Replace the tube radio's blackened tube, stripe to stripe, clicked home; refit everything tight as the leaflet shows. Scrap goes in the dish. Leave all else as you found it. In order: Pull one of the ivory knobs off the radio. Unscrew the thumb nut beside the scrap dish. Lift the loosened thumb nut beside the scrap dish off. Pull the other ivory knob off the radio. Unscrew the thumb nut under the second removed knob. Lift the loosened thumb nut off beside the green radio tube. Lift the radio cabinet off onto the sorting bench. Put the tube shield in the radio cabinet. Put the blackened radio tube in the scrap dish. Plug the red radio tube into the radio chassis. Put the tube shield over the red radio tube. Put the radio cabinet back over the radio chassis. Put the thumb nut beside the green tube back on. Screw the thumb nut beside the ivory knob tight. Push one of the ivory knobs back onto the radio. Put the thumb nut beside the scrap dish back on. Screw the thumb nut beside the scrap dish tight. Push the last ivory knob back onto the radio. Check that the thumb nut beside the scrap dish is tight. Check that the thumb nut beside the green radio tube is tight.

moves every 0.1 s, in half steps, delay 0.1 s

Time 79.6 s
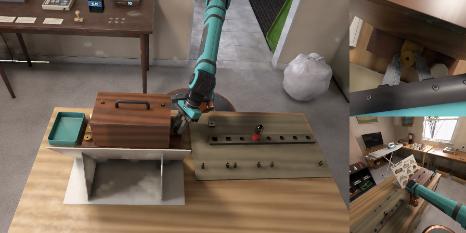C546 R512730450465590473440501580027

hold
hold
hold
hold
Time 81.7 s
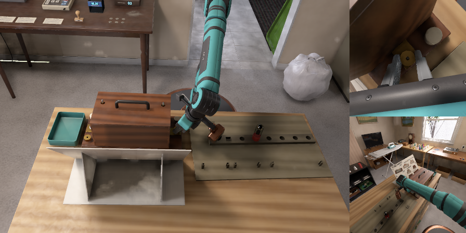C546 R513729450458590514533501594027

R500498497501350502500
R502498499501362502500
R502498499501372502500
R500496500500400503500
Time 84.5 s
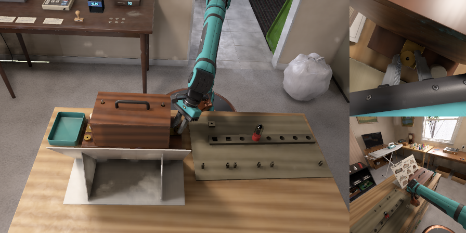C546 R513729450468589469433501574027

R500496503501560502500
R498498504500596500500
R498498504500618500500
R499498506500634500500
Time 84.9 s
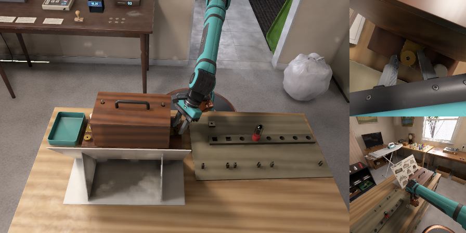C546 R513729450460589480455500589037

R499496506501648502500
R501496504501656502500
R501498504501652502500
R501498504501636502500
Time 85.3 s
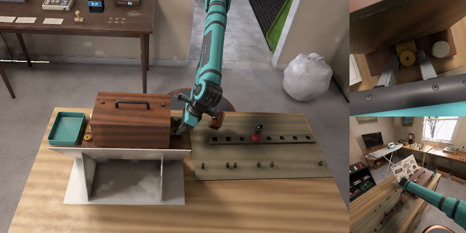C546 R512729450456590508518500598037

R501498504501596502500
R501496504501546502482
R501498504501478502500
R501496502500420500500
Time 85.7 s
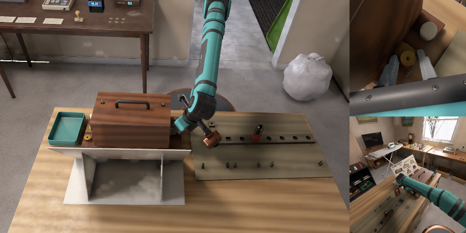C546 R512729450468589531570500572029

R500496500500374500500
R499496498500350500500
R502496499501344502500
R502496499501348502490
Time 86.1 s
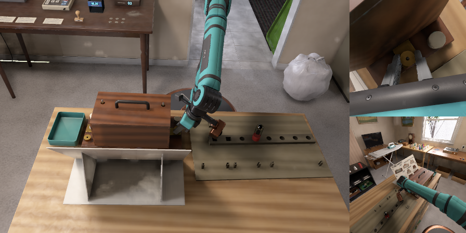C546 R512729450456590507518501598027

R502496499501358502500
R503496500501370502500
R503496500501398502500
R501496502502436503515
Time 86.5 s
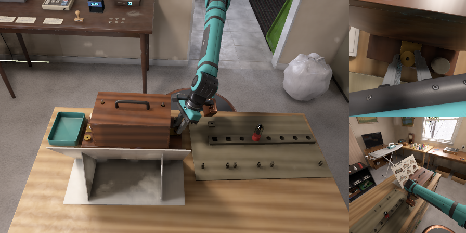C546 R512729450461589478454501589025

R502496503500468503513
R501496502500488503500
hold
hold
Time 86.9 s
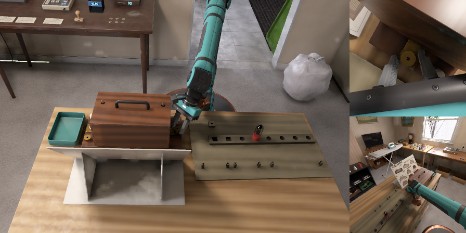C546 R513729450468589469431500572038

hold
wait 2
R500498503500534500503
R500496503500568500500
R500496503500602500496
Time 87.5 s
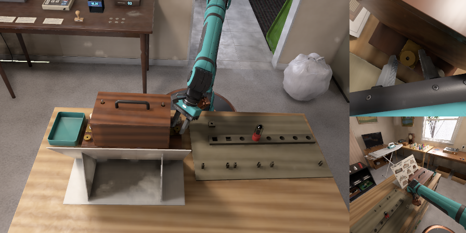C546 R513729450466589471435500576041

R500496503500622500500
R498498504500636500500
R499498506500650500500
R499498506501656502500
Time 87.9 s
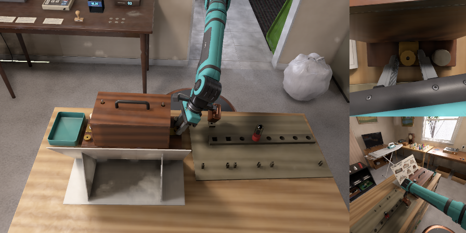C546 R513729450456590496492501600037

R501498504501652502500
R501496504501630502500
R502496503501586502500
R501496504501530502482
